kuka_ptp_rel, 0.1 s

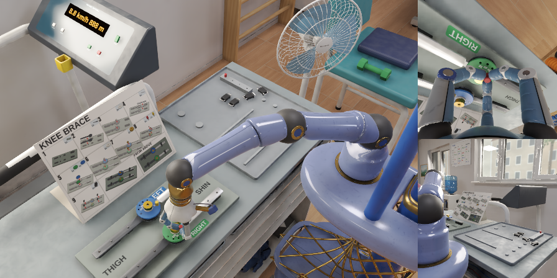R joints -57 63 19 40 -17 77 -24, 347 582 80, 1 4 -100, -6 100 4, 7, tips 0 -12 132, 10 5 132, -10 6 132. Torso joints 538. Base. Camera -128 1030 1138, 44 -53 -72, -76 -65 1

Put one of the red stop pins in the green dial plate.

PTP_REL {A1 -0.43, A2 1.21, A3 -0.07, A4 -1.96, A5 -0.06, A6 0.67, A7 -0.15}
GRIP(0.0)
SET_index({index_x 1.0, index_y 0.0, index_z 0.1})
